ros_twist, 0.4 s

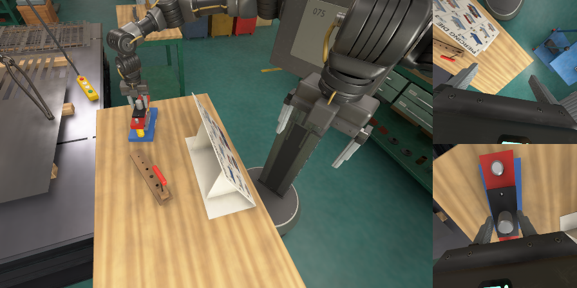R 475 -592 980, 0 0 -100, -78 63 0, 50. L 510 132 1336, 0 0 -100, 0 100 0, 110. Base. Camera 844 169 1635, -52 -40 -76, -67 74 6

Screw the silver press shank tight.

right_twist: {linear: {x: 0.002, y: 0.001, z: 0.067}, angular: {x: 0.00, y: 0.00, z: -0.02}}
right_gripper: {position: 0.057}
left_twist: {linear: {x: 0.000, y: 0.000, z: 0.000}, angular: {x: 0.00, y: 0.00, z: 0.00}}
left_gripper: {position: 0.110}
cmd_vel: {linear: {x: 0.000, y: 0.000}, angular: {z: 0.000}}
